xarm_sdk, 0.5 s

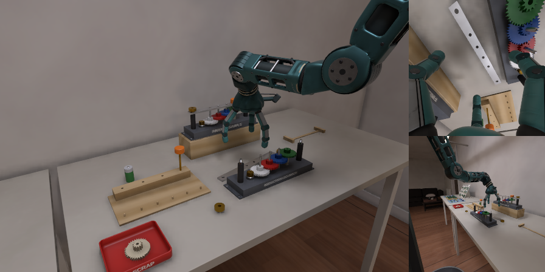R 508 79 904, 0 0 -100, -68 73 0, 124, tips 0 -71 154, 61 35 154, -61 35 154. Base. Camera -151 546 1257, 83 -39 -40, -44 -90 -3
arm.set_servo_cartesian([508.0, 79.2, 904.1, 180.0, 0.2, -137.0])
arm.set_gripper_position(716)
arm.move_thumb(0.0, -70.8, 153.9)
arm.move_index(61.0, 35.2, 154.1)
arm.move_middle(-60.9, 35.2, 154.0)
base.move(0.0, 0.0, 0.0)

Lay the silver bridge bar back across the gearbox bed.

arm.set_servo_cartesian([508.0, 78.9, 904.0, 180.0, 0.1, -137.0])
arm.set_gripper_position(850)
arm.move_thumb(0.0, -84.1, 152.4)
arm.move_index(73.4, 42.2, 152.9)
arm.move_middle(-73.4, 42.1, 152.8)
